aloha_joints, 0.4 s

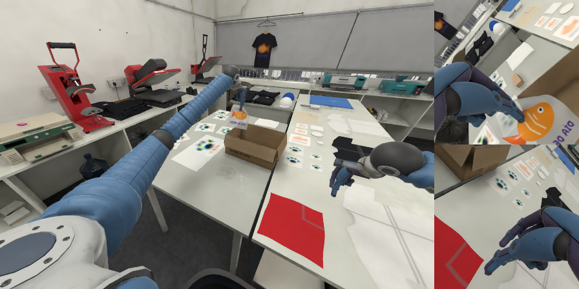R joints 86 54 -84 125 -119 77 -109, 619 -160 202, -9 9 -99, 99 9 -8, 17, tips 17 18 145, 15 67 142, 6 33 80, -9 31 70. L joints 72 36 -40 78 48 -82 20, 941 353 346, 11 -1 -99, -99 7 -11, 0, tips 17 -31 144, 15 -44 143, 7 -37 73, -9 -35 59. Torso joints 420. Camera 80 44 648, 73 41 -54, 49 -87 -1
[1.255, 0.633, -0.697, 1.364, 0.831, -1.425, 0.346, 0.00, 0.017, -0.031, 0.144, 0.015, -0.044, 0.143, 0.007, -0.037, 0.073, -0.009, -0.035, 0.059, 1.501, 0.936, -1.468, 2.188, -2.083, 1.336, -1.901, 0.14, 0.017, 0.018, 0.145, 0.015, 0.067, 0.142, 0.006, 0.033, 0.080, -0.009, 0.031, 0.070, 0.420]

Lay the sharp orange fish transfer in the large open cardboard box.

[1.333, 0.464, -0.727, 1.067, 0.760, -1.312, 0.258, 0.00, 0.015, -0.039, 0.144, 0.017, -0.035, 0.139, 0.007, -0.037, 0.070, -0.009, -0.035, 0.059, 1.502, 0.937, -1.467, 2.190, -2.083, 1.337, -1.900, 0.16, 0.015, 0.016, 0.144, 0.015, 0.067, 0.143, 0.007, 0.035, 0.081, -0.009, 0.031, 0.071, 0.419]
